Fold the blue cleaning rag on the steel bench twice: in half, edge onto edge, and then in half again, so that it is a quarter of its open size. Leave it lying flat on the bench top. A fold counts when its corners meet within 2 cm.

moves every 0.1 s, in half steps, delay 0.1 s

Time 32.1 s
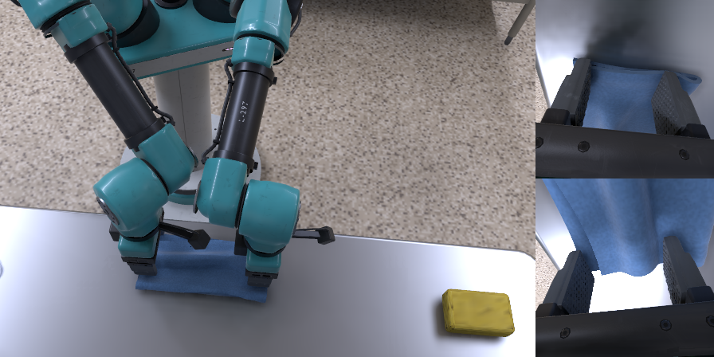C558 R464723345503600499494499400066 L512723340497600500494499400058

R500490488498500500496
R498496486500500500496
R498500488500500500496
R499508494500500500496
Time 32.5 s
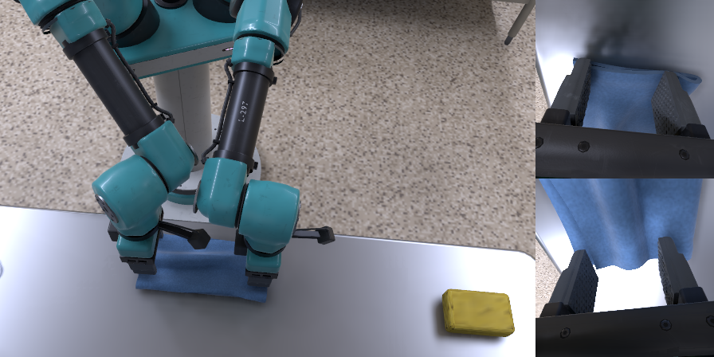C558 R464720343502600497494498400058 L512723340497600500494499400058

R500512498500500500496
R502516500500500500496
R500514500500500500496
R500508500500500500496
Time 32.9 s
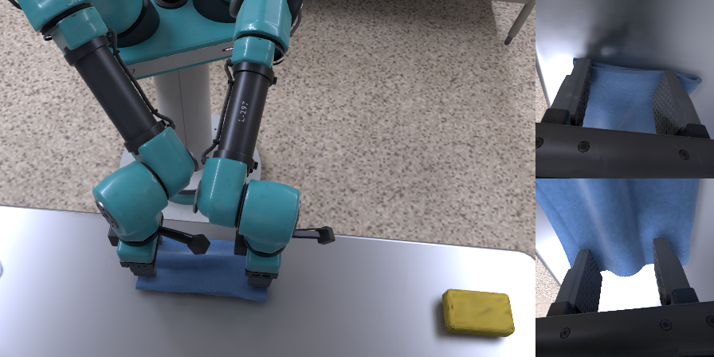C558 R464722342502600498494498400050 L512723340497600500494499400058

R500502500500500500496
R502502500500500500496
R502504500500500500497
hold
